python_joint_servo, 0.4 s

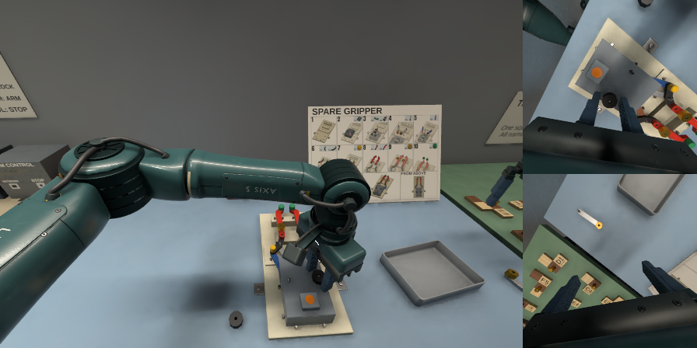R joints 91 77 -77 68 -95 102 -155, 425 -597 132, 0 0 -100, 57 82 0, 110. L joints 94 -7 -94 89 -85 85 -152, 347 -128 61, -1 0 -100, 92 39 -1, 34. Torso joints 295. Base. Camera 118 -5 443, 84 -5 -54, -6 -100 0
right.servo_j([1.585, 1.344, -1.346, 1.179, -1.661, 1.789, -2.703])
right.gripper.move(0.110)
left.servo_j([1.647, -0.119, -1.644, 1.546, -1.488, 1.486, -2.654])
left.gripper.move(0.034)
torso.move(0.295)
base.move(0.000, 0.000, 0.000)

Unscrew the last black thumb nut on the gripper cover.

left.servo_j([1.647, -0.119, -1.644, 1.548, -1.489, 1.486, -2.653])
left.gripper.move(0.000)
